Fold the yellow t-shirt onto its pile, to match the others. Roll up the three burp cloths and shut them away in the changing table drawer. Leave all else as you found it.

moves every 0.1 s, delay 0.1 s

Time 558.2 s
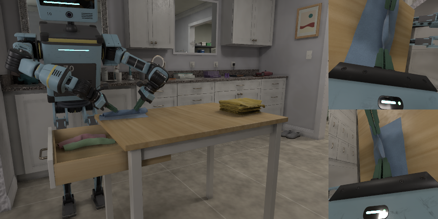C511 R437557540559560554541535416002e334494509 L460559554439579504460465585002e483508627

R502508497501501501500e501512504 L502505497501500501500
Re500506502
R500501499501500500500 L500501500
hold
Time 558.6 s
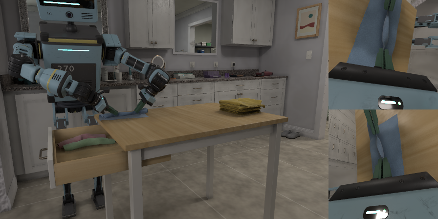C511 R437560539559560554540537416002e334497510 L461561553438579506461463584002e482508626

hold
hold
R500500500500500500514 L500500500501500500515
R500500500500500500506 L500500499501500500506
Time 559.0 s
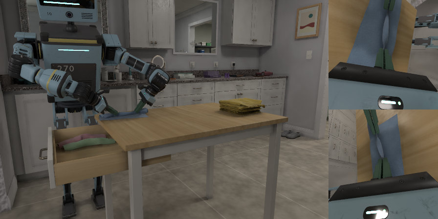C511 R437560538559559555540537416002e334497510 L461561553438579506460463584004e482508625

R500500500500500500505 L500500499500500500500
R500499500 L500499500500500500497
R501498500499500500507 L500498500500500500509
R500496500 L500496500499500499500
